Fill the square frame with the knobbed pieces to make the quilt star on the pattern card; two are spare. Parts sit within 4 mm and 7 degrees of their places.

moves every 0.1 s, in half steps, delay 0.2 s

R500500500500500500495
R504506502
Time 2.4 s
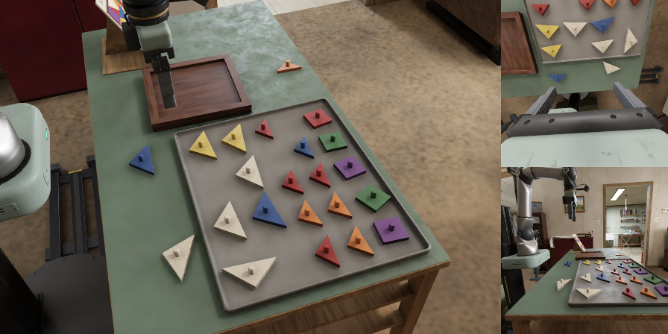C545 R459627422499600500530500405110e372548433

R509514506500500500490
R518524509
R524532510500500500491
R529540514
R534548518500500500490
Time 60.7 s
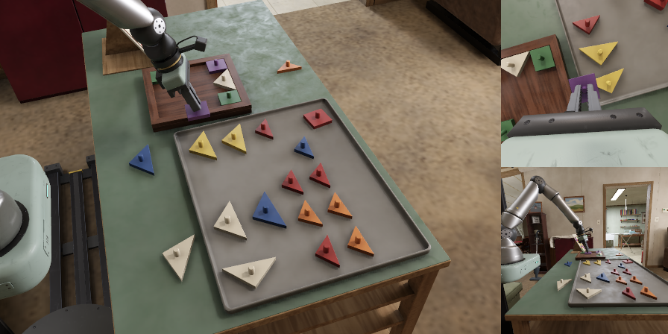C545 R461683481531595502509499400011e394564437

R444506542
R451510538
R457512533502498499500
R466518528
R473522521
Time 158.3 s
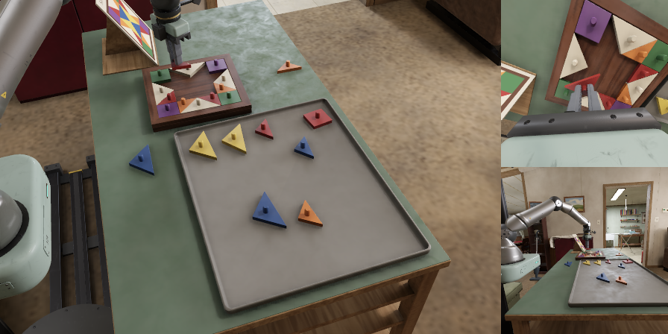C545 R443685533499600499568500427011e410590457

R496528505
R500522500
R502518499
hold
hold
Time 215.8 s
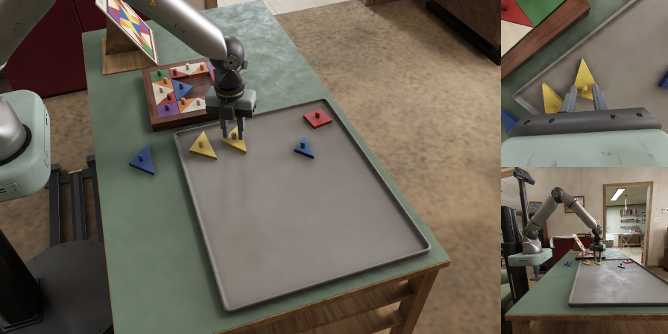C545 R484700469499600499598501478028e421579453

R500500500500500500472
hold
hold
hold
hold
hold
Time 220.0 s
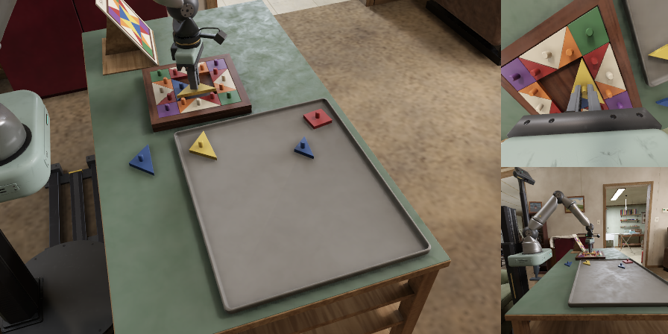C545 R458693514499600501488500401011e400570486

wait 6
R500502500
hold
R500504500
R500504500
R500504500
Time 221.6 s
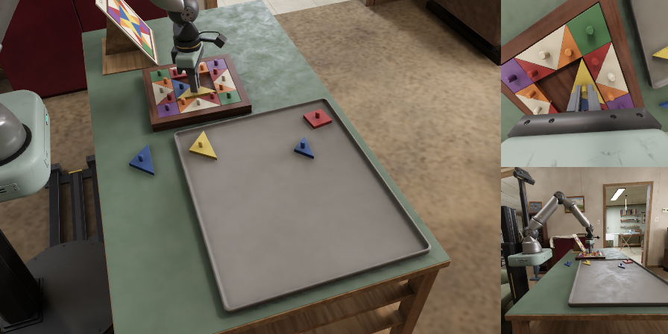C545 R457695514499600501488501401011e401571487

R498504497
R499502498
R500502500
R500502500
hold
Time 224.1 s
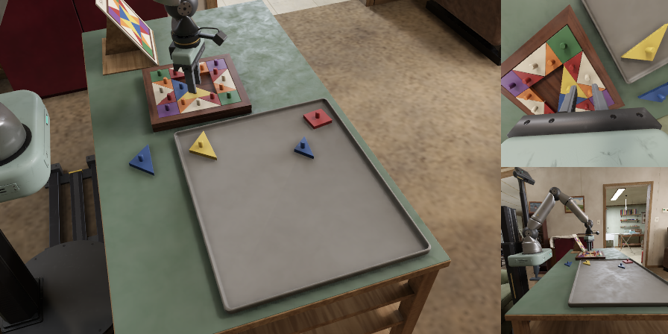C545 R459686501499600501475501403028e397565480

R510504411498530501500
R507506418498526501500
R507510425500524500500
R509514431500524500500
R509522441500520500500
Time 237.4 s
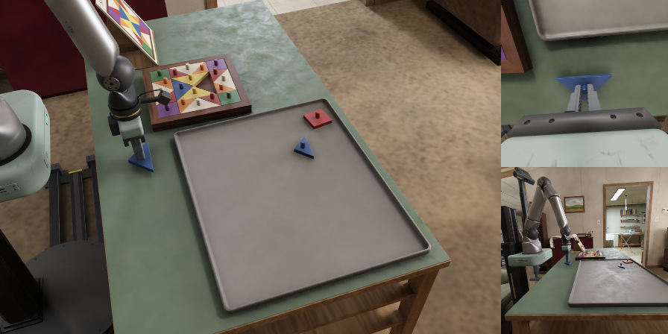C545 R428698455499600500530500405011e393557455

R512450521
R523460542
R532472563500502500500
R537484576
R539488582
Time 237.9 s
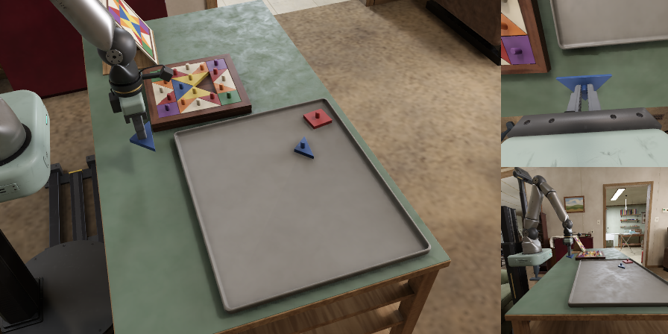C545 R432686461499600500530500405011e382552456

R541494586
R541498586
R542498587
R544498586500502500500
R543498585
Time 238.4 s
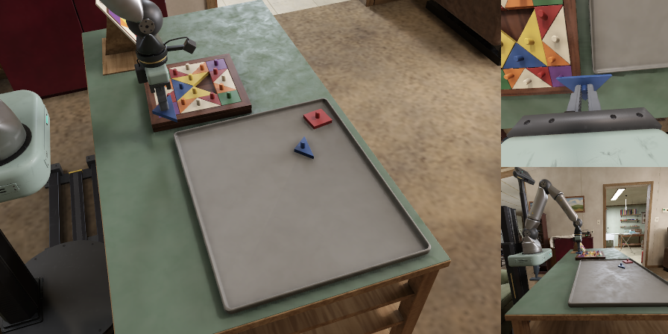C545 R443684484499600500529500404011e387555465

R541498583
R538500578502500499500
R535502573
R532502565
R529504558
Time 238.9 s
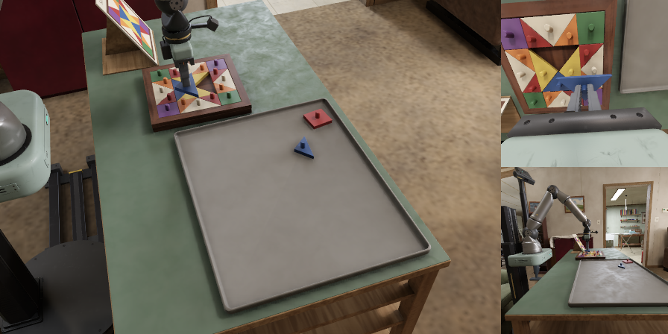C545 R454684507499600500528500404011e395562476

R526508550
R523512545
R518520534500502500500
R513526523
R506528513
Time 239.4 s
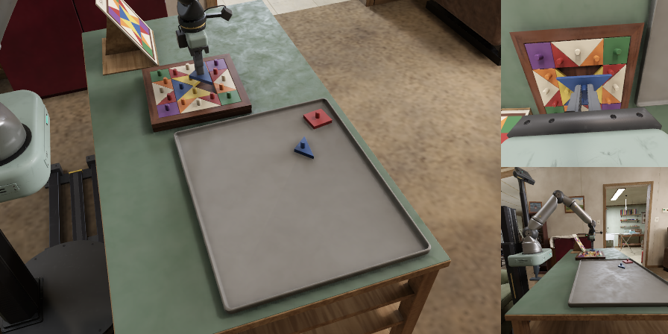C545 R462686522499600500528500404011e401570485

R501526504
R500522500
R500518500
hold
hold
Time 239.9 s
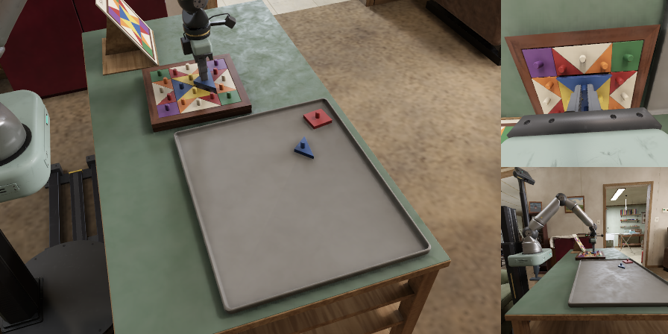C545 R463693524499600500527500404011e405574488

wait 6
R500502500
R500502500500498500500
R500502500
R500502500
R500504500
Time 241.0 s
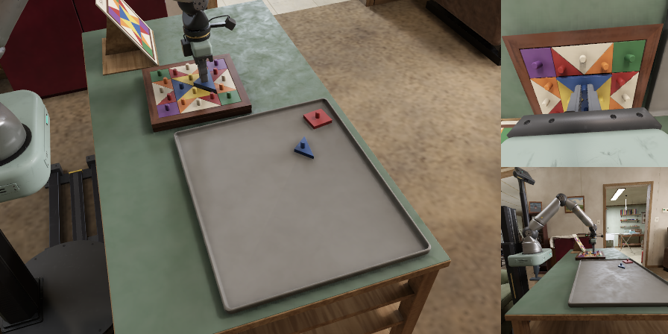C545 R463694524499600500528500404011e405575489

R500506500
R500506500
R500506500
R500506500
R500506500
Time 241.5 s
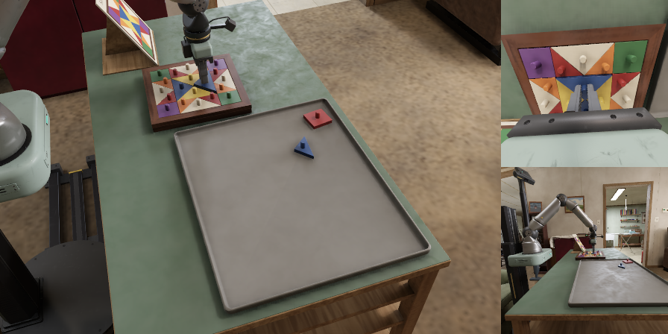C545 R463695524499600500528500404011e406575489

R500504500
R500502500
R500502500
hold
hold
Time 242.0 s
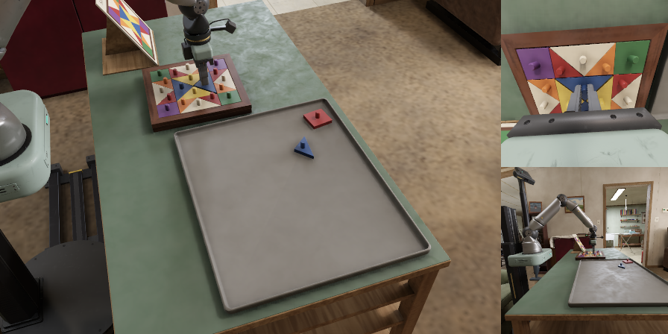C545 R463696524499600500528500404011e406576489

hold
hold
hold
hold
R500500500500500500517
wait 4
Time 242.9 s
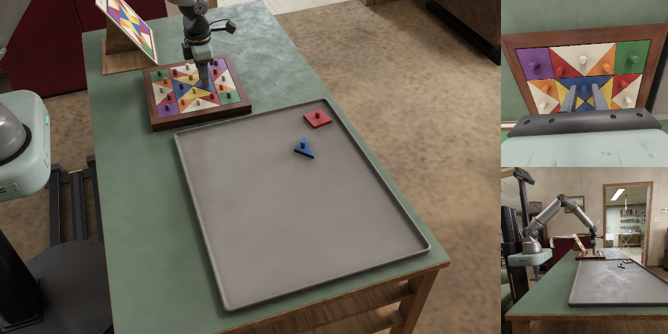C545 R463697524499600500528500404028e406576489

hold
R500488500
R500474500
R500462500
R500454500
R499446498
R498440489
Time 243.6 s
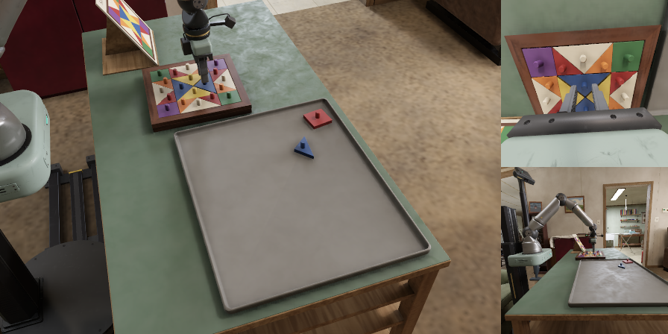C545 R463692524499600500528500404028e404574488

R495436472
R495434453
R491438433
R488444421
R487452412
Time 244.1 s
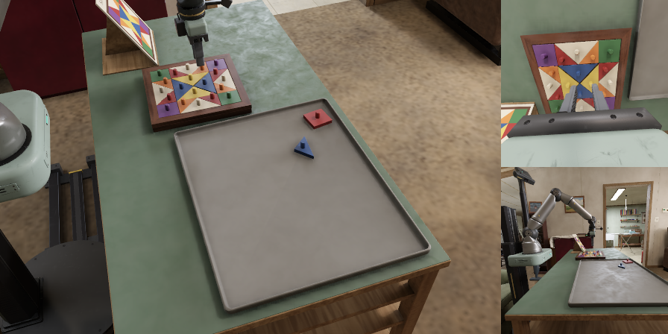C545 R462675518499600500528500404028e397565481

R487460410
R487468412
R486472418
R487478427
R489482433
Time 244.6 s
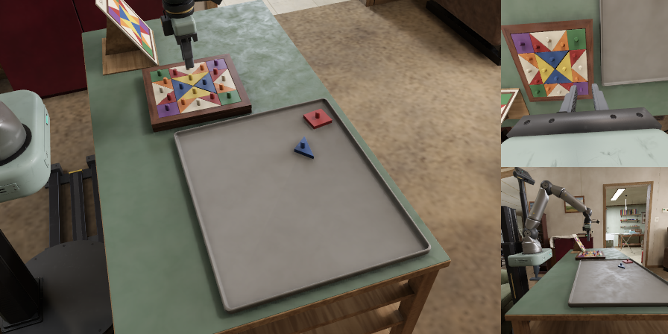C545 R458662494499600500528500404028e386555467

R491488443
R492490452
R493492461
R494494470
R497498485
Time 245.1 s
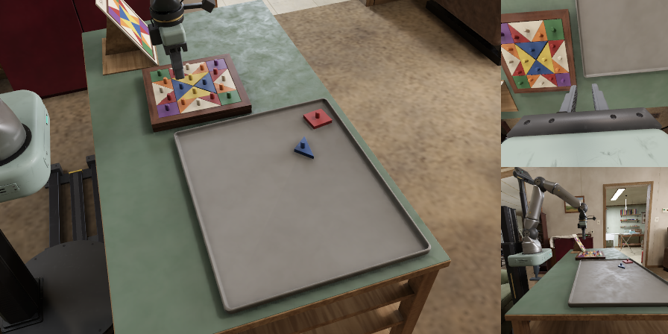C545 R455658477499600500528500404028e380552460

R499500496500500500500
hold
hold
R501500502500500500540
R501500502500500500540
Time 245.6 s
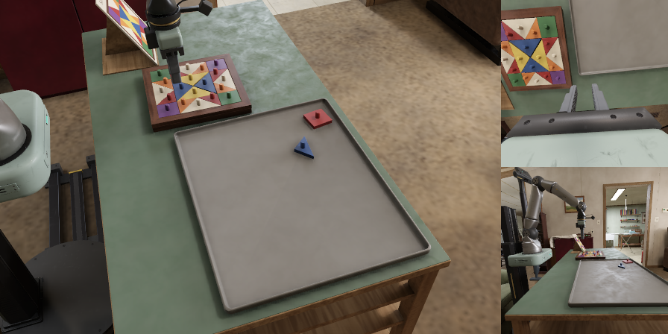C545 R454657473499600500528500404028e378551459

R500502500500500500540
R500502500500500500540
R500500500500500500531
hold
hold
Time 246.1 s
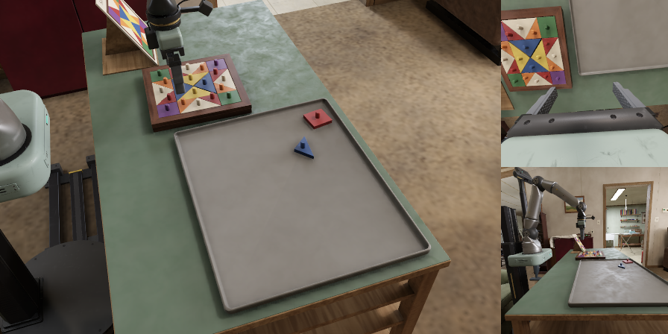C545 R454657473499600500528500404110e378551459

hold
hold
hold
hold
hold
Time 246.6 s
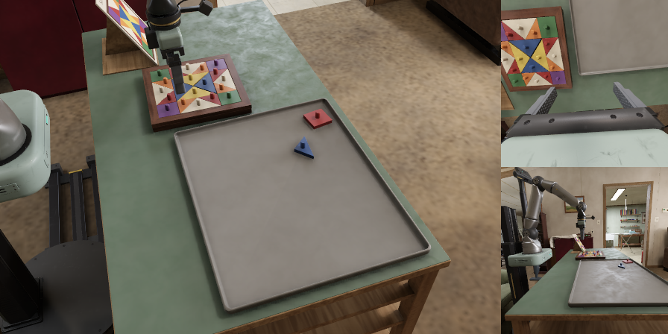C545 R454657473499600500528500404110e378551459

hold
hold
hold
hold
hold
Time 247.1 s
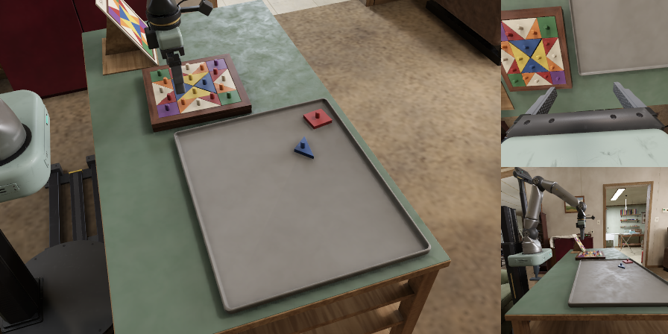C545 R454657473499600500528500404110e378551459

done
